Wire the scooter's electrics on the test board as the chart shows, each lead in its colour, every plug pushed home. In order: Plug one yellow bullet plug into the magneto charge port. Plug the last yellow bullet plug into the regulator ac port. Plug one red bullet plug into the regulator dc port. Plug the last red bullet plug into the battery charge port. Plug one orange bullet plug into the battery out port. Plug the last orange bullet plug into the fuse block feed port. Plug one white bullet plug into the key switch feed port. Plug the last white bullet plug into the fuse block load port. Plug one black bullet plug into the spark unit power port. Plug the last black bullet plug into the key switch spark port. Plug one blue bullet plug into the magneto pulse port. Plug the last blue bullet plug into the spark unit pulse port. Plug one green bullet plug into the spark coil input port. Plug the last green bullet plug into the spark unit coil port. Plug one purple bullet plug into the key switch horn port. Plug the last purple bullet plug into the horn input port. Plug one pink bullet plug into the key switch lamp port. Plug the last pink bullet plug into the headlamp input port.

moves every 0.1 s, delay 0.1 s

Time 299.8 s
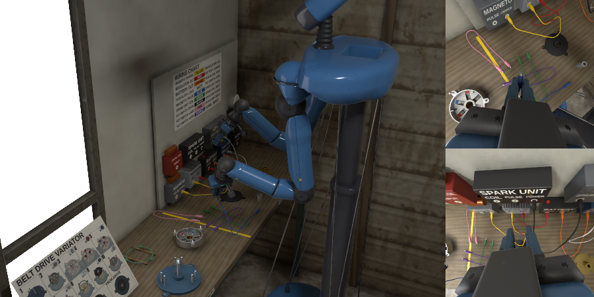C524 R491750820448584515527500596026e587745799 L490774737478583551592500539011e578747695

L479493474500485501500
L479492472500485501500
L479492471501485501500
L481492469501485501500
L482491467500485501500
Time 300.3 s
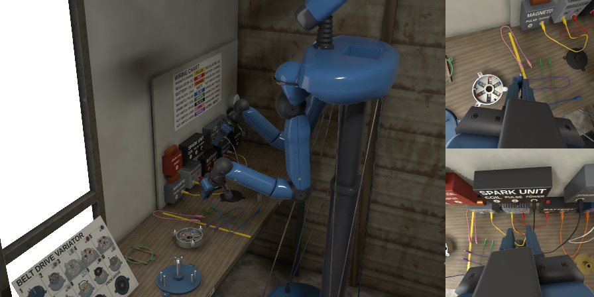C524 R491750820448584515527500596026e587745799 L478770722464582544577500564011e575747698

L483490465501485501500
L483490464501485502500
L484491463501485502500
L486491462501486502500
L487491462501487503500
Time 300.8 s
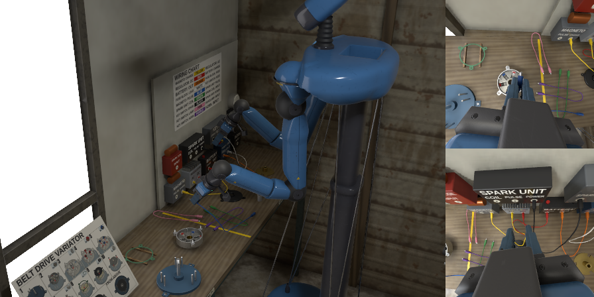C524 R491750820448584515527500596026e587745799 L469765702450580534556499583011e570748699

L487491463501487503500
L487490463501488502500
L488490463500489502500
L489490463500490502500
L490488463501491503500
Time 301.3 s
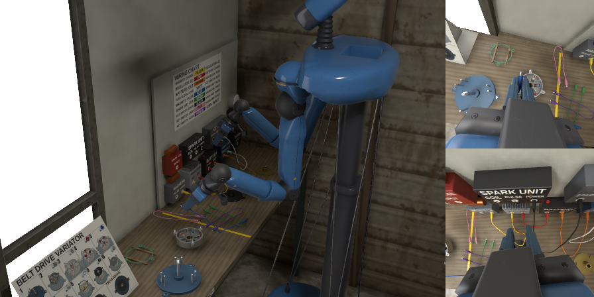C524 R491750820448584515527500596026e587745799 L463759681440577523536500593011e563748698

L492488463501491503500
L493488462500492502500
L494487462500493503500
L496487463500493503500
L498489467500494502500
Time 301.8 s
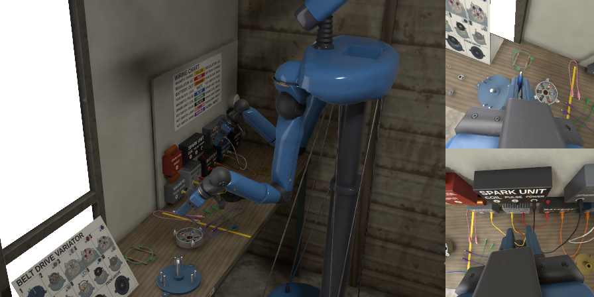C524 R491750820448584515527500596026e587745799 L459753660433573515521500598011e555747692

L498490471500495502500
L498492478500497502500
L500495486500498501500
L500497493
hold
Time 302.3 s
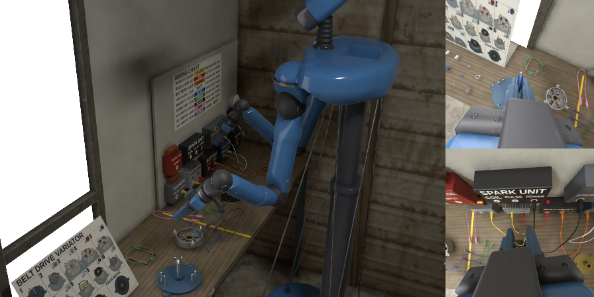C524 R491750820448584515527500596026e587745799 L458748648430571510515500599011e551747687

hold
hold
hold
hold
hold
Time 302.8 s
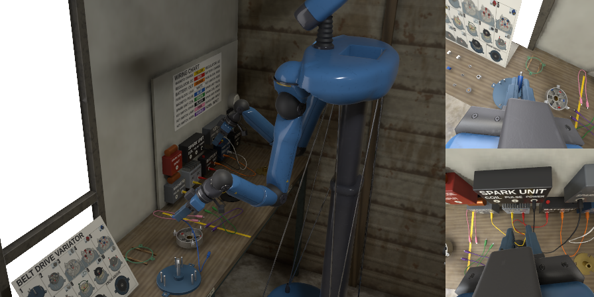C524 R491750820448584515527500596026e587745799 L458748647430571510515500599011e551747687

hold
hold
hold
hold
R501500499498501501514 L500493501501501503500
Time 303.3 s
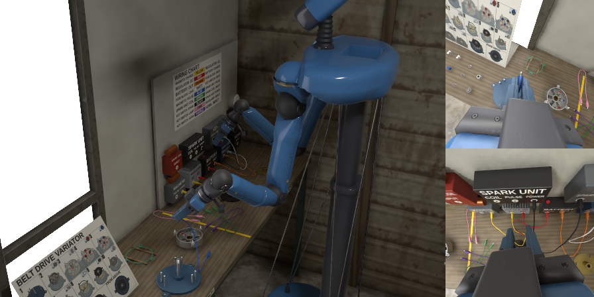C524 R491750820448584515527500596026e587745799 L458748648430571510515500599011e551747687

R501499499496503501500 L500486502501502505500
R501499498494505501500 L499480504501503508500
R501499498493507502500 L498475506502504510500
R502500498492507503500 L497470507503506511500
R502499497491508503500 L496466508503506512500
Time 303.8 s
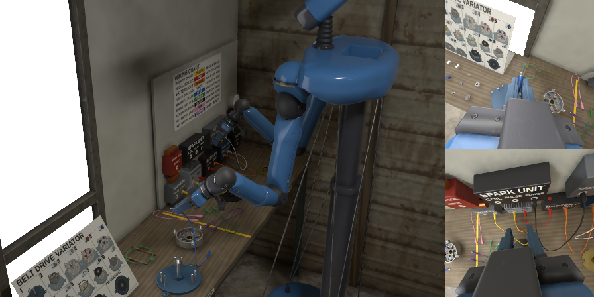C524 R492750820447584511535510593040e588745799 L457738650422561516520500598011e551747686

R502499497491508503500 L496464509503506512500
R502499497492508503500 L495463510504507511500
R502499498492509503500 L494464510504507511500
R502499498492509503500 L494464511504507511500
R502500498492508503500 L493463511504507510500
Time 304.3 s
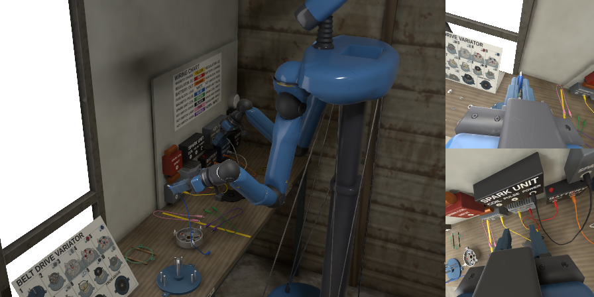C524 R493749818443582506548527583040e591746799 L454719655414541530532500595011e547745682

R501499498492508504500 L492463511503507509500
R501499498492509504500 L491465512503507508500
R501500498492509503500 L490466512504507508500
R501500498492509503500 L489466513504506507500
R501499498491508503500 L489467514503506506500
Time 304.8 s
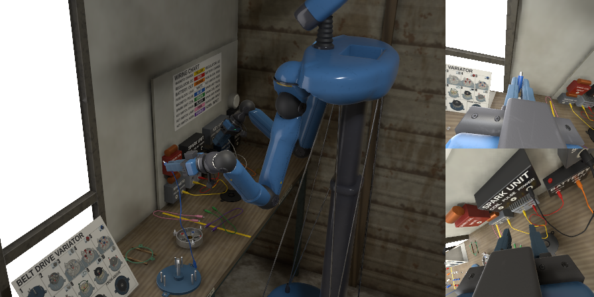C524 R494749817439579503559542569040e595747798 L449699661413525543545500590011e539742674

R502499497491508502500 L489468516502506504500
R502500497491508502500 L488470517502505503500
R501500497490507503500 L487472518501505502500
R501500498490506502500 L487473519501505502500
R501500498490507502500 L487473521501504502500
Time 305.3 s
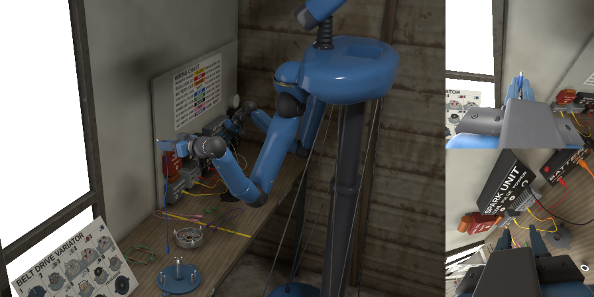C524 R494749815436577498566556550040e597747798 L442682671417518553554500584011e527736669

R502500497490507502500 L487474522501504502500
R502500497490507501500 L488476523501504502500
R502500498491508500500 L488477524501504501500
R501500498491508500500 L488477525501503501500
R501500498491508499500 L490478526501502501500
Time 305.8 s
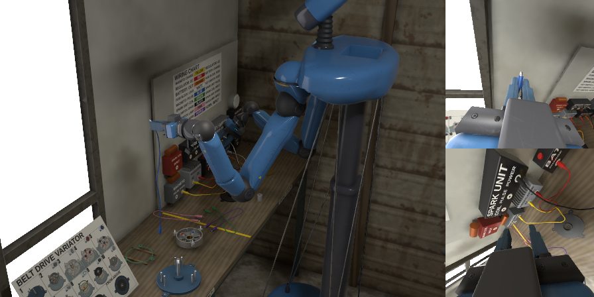C524 R495749814434575494571565529040e599747798 L435669683421515559560500580011e514729669

R501500498490508499500 L493480527
R501500498490507499500 L495481529500501500500
R502501498490507500500 L498483531
R502500499490507500500 L501485532
R501500498490507501500 L503487533
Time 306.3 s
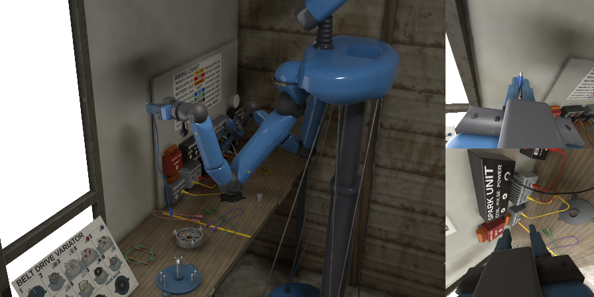C524 R496750813434574489574567506040e600747798 L432659699422514561562500579011e505724676

R500500498490506501500 L503489534
R501500498490506502500 L504490534
R501500498490507502500 L505490534
R500501498490507502500 L506491534
R500500498490507503500 L508491534
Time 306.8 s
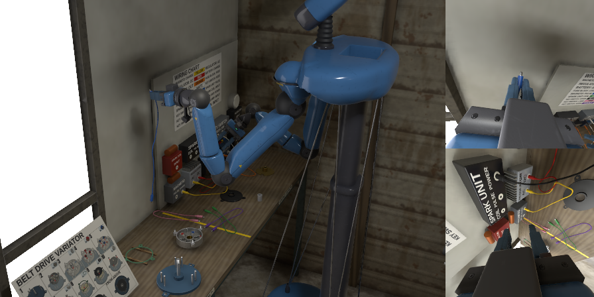C524 R496750812430570484572568483040e603748797 L433653718422514561561500579011e499722688

R501500498490507502500 L509491533
R501500498490506501500 L509492533
R500501498490506501500 L510493533
R500501499489506500500 L512493533
R501501498489506499500 L513493533
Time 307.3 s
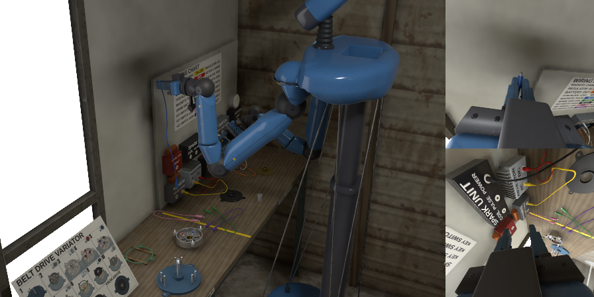C524 R496750811426565480567564461040e606748796 L438649737422514561561500579011e496719702

R501501498489506498500 L514494532
R501501498489505499500 L515495531
R500501499489505499500 L516495531
R500501498489506499500 L516494531500499500500
R500501498490506499500 L516495531499498499500
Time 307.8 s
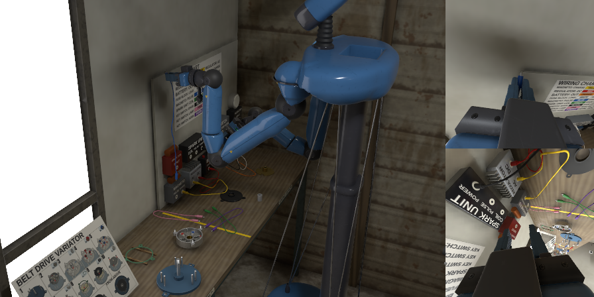C524 R496751810426562474563551442040e607748796 L446646755422514561561500579011e498717719

R501502499490506499500 L516496531499498499500
R501501499489506499500 L516496531499497499500
R500501498489506499500 L517496530499497499500
R500501498489505499500 L517496530499497498500
R500501498489505499500 L516496530499496498500
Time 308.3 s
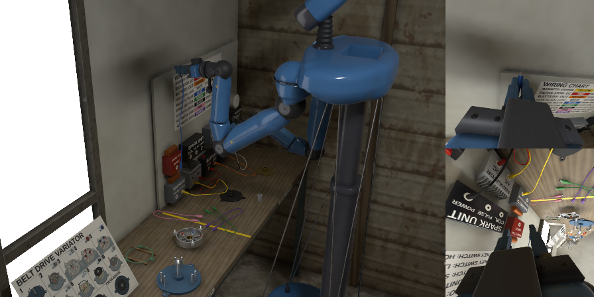C524 R496752809424558471556536426040e608748795 L455643772419517557557500582011e505713740

R500501499489505498500 L516496530499496498500
R500501499489505498500 L516497530498496498500
R500501498489505498500 L516497529498495498500
R500502498489505498500 L517498529499495498500
R500501498489505498500 L517499529499496498500
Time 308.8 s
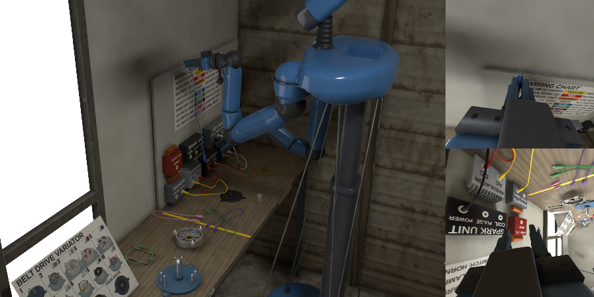C524 R496753808423554466549517415040e609748795 L463642789416522549550500587011e518709757

R500501498490504498500 L516499527499496498500
R500501499492503499500 L513499523499496498500
R500501499494503499500 L510500517499497499500
R500500499495502499500 L507500511
hold
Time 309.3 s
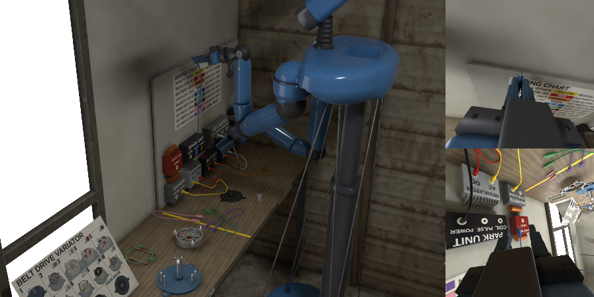C524 R496753808422551463543501410040e610748794 L470642802413525543544500590011e527706766

L501499500
hold
L500500500
hold
hold
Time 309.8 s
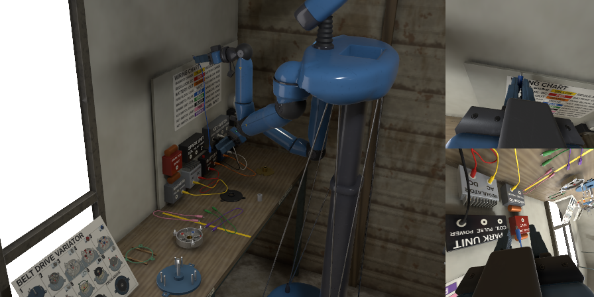C524 R496753807422550463543500410040e610748794 L471642802413525543544500590011e528706766

hold
hold
hold
hold
hold
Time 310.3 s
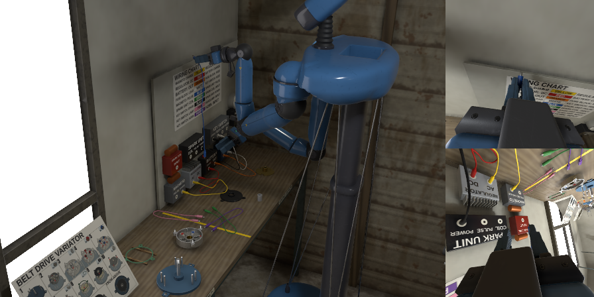C524 R496753807422550463543500410040e610748794 L471642802413525543544500590011e528706766

hold
hold
hold
hold
hold
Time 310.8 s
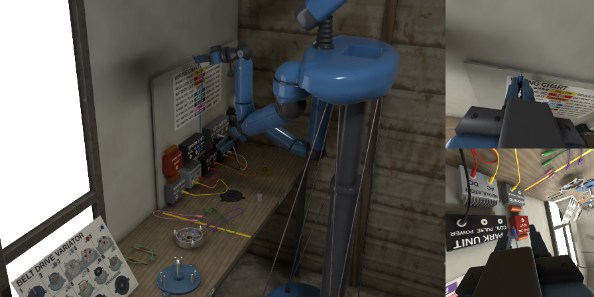C524 R496753807422550463543500410040e610748794 L471642802413525543544500590011e528706766

hold
hold
hold
hold
hold
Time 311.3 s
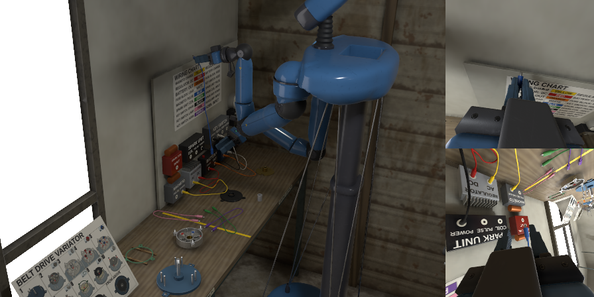C524 R496753807422550463543500410040e610748794 L471642802413525543544500590011e528706766

hold
hold
hold
hold
hold
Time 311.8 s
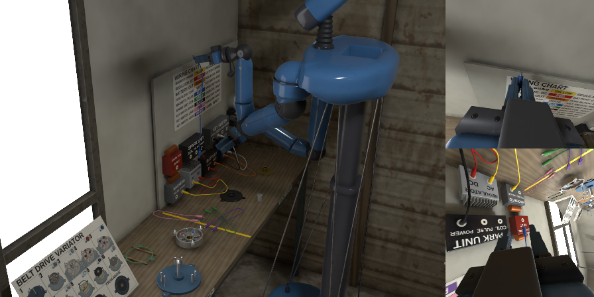C524 R496753807422550463543500410040e610748794 L471642802413525543544500590011e528706766

hold
hold
hold
hold
hold
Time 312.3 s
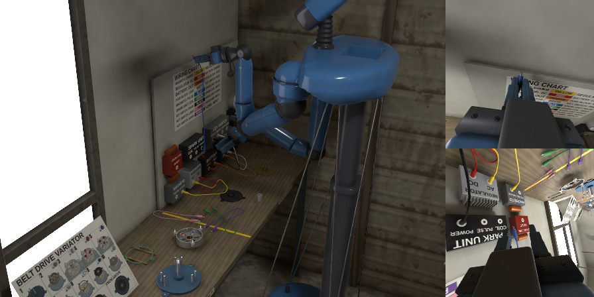C524 R496753807422550463543500410040e610748794 L471642802413525543544500590011e528706766

hold
hold
hold
hold
hold
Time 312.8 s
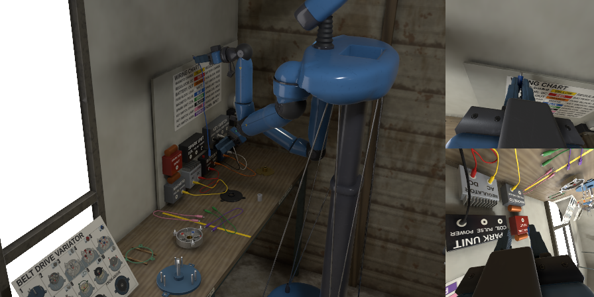C524 R496753807422550463543500410040e610748794 L471642802413525543544500590011e528706766

hold
hold
hold
hold
hold
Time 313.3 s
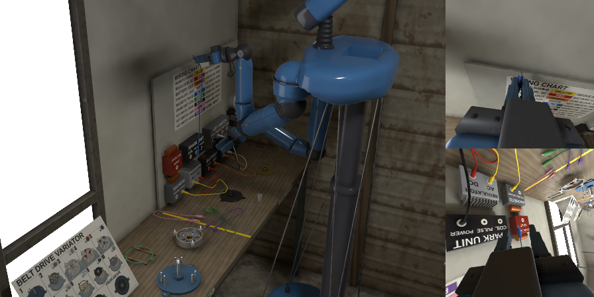C524 R496753807422550463543500410040e610748794 L471642802413525543544500590011e528706766

hold
hold
hold
hold
hold
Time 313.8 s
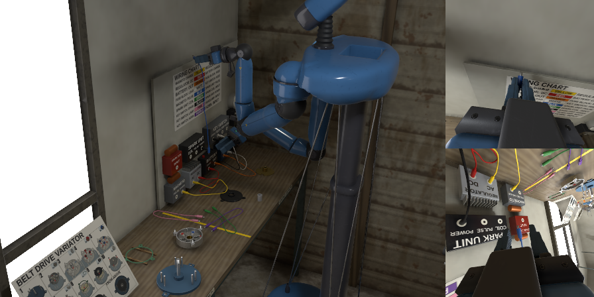C524 R496753807422550463543500410040e610748794 L471642802413525543544500590011e528706766

hold
hold
hold
hold
hold
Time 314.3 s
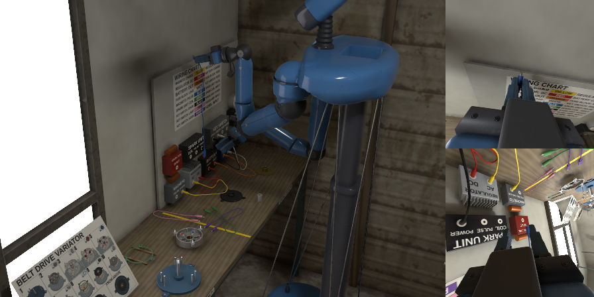C524 R496753807422550463543500410040e610748794 L471642802413525543544500590011e528706766

hold
hold
hold
hold
hold
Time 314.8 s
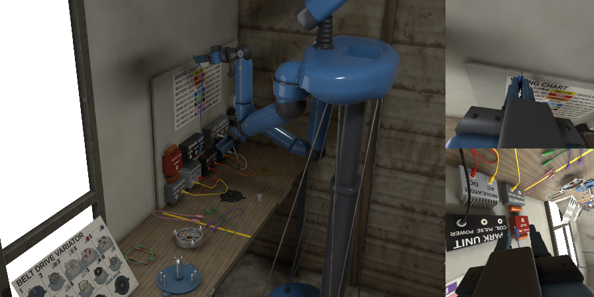C524 R496753807422550463543500410040e610748794 L471642802413525543544500590011e528706766

hold
hold
hold
hold
hold
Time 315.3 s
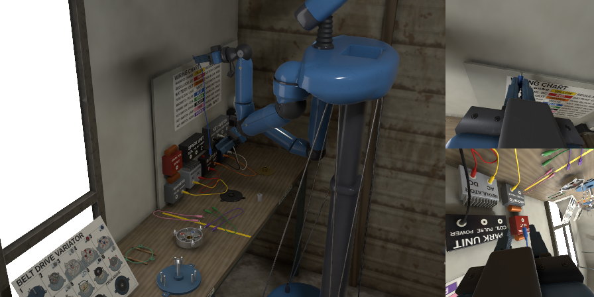C524 R496753807422550463543500410040e610748794 L471642802413525543544500590011e528706766

hold
hold
hold
hold
hold
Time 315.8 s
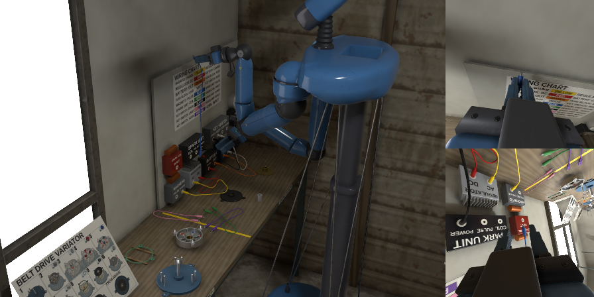C524 R496753807422550463543500410040e610748794 L471642802413525543544500590011e528706766

hold
hold
hold
hold
hold
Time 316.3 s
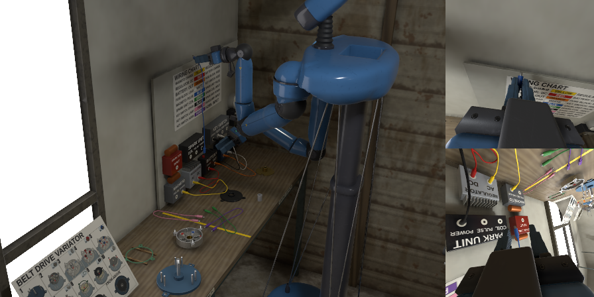C524 R496753807422550463543500410040e610748794 L471642802413525543544500590011e528706766

hold
hold
hold
hold
hold
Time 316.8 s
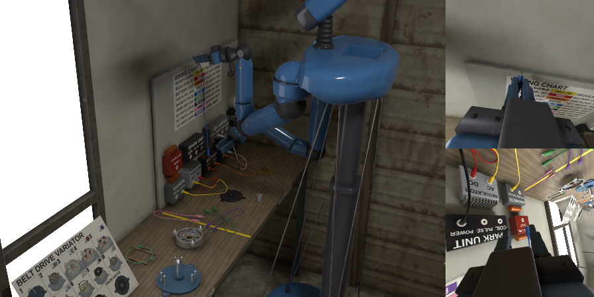C524 R496753807422550463543500410040e610748794 L471642802413525543544500590011e528706766

hold
hold
hold
hold
hold
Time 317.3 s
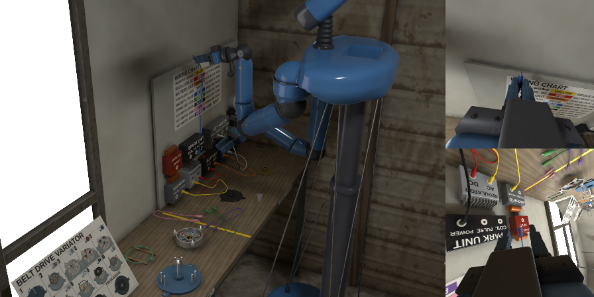C524 R496753807422550463543500410040e610748794 L471642802413525543544500590011e528706766

hold
hold
hold
hold
hold
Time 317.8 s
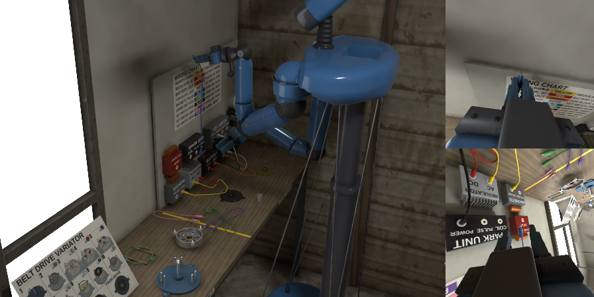C524 R496753807422550463543500410040e610748794 L471642802413525543544500590011e528706766

hold
hold
hold
hold
hold
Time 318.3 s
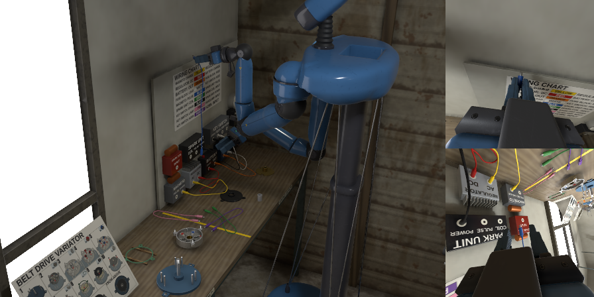C524 R496753807422550463543500410040e610748794 L471642802413525543544500590011e528706766

hold
hold
hold
hold
hold
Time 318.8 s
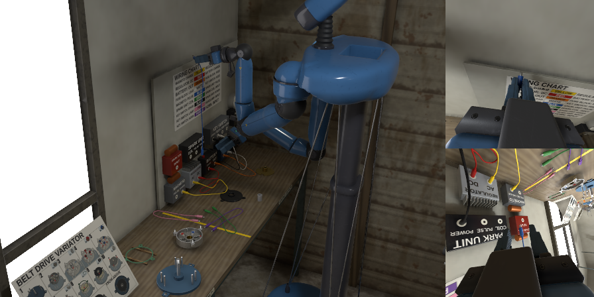C524 R496753807422550463543500410040e610748794 L471642802413525543544500590011e528706766

hold
hold
hold
hold
hold
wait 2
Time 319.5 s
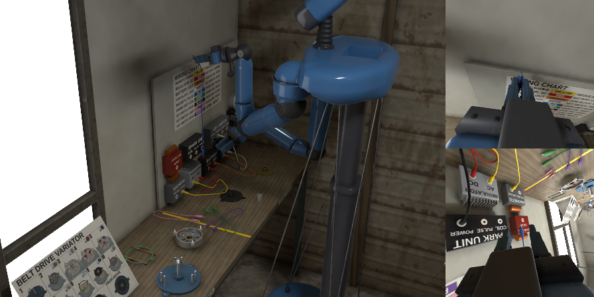C524 R496753807422550463543500410040e610748794 L471642802413525543544500590011e528706766

hold
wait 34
R500500500500500500492
R497500498
R493499496500500501500
R488499495
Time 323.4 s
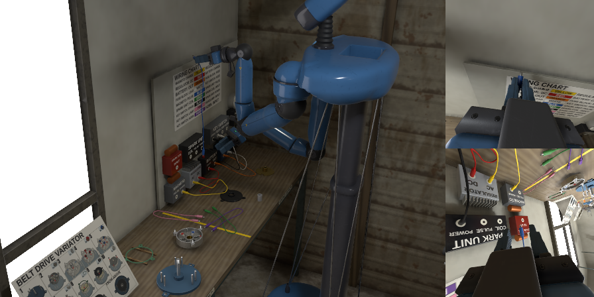C524 R494753807422550463543500410032e609748795 L471642802413525543544500590011e528706766

R485499493500500501500
R482498492500500502500
R481499492500500502500
R481499492500500502500
R482498491500500502500
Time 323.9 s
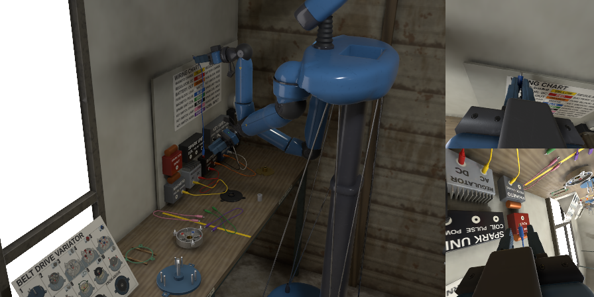C524 R484753802420547463543502410032e603748797 L471642802413525543544500590011e528706766

R484498492
R486498493500500501500
R490499495500500501500
R493499497
R497500498
